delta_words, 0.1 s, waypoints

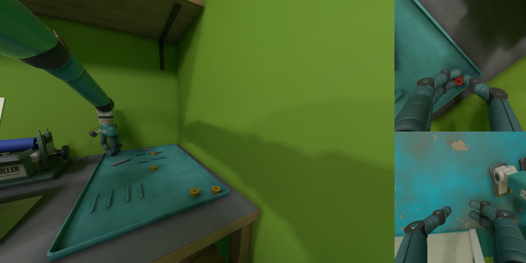R 99 701 -466, 0 100 0, -41 0 91, 33, tips 0 -26 146, 12 24 147, -12 24 147. L -425 224 620, -6 99 11, -94 -9 32, 6, tips 0 12 144, 12 -6 144, -12 -15 147. Base. Head 46 11. Camera 1048, 0 19 98, 100 0 0

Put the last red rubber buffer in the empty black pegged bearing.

R right 0 tipaway 0 open 1t500500500i500500500m500500500 L up 27 tipaway 0 close 6t500498499i500497501m500507498 B501500500 E500495
